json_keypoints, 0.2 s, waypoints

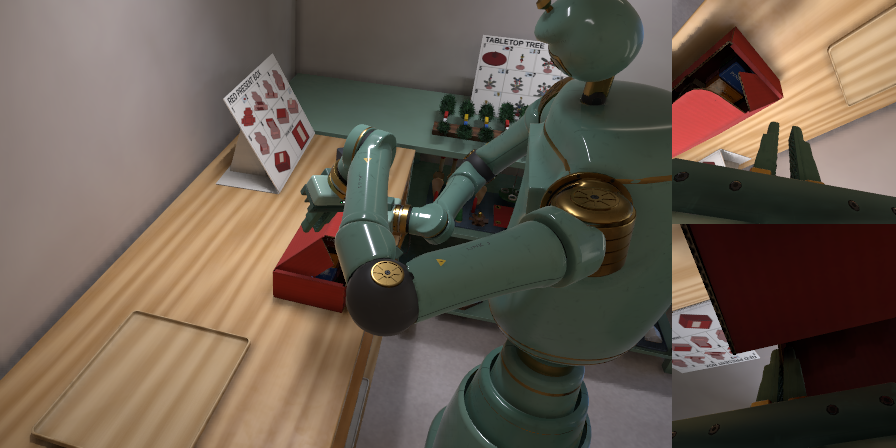R 503 -106 912, 100 -2 -8, 3 100 4, 2. L 501 146 1033, 48 -12 -87, 65 72 26, 13. Base. Camera 244 927 1597, 22 -80 -56, -95 -30 5
{"right": {"points": [383.1, -103.0, 922.1, 502.4, -116.8, 912.1, 503.0, -94.5, 912.9]}, "left": {"points": [443.5, 160.8, 1137.2, 511.8, 158.5, 1037.2, 490.2, 134.5, 1028.6]}, "base": [0.0, 0.0, 0.000]}

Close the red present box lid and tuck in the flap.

{"right": {"points": [383.6, -102.4, 921.6, 502.8, -116.0, 911.9, 503.5, -95.7, 912.5]}, "left": {"points": [467.3, 132.1, 1165.1, 532.1, 140.4, 1058.0, 471.5, 101.6, 1043.5]}, "base": [0.0, 0.1, 0.000]}
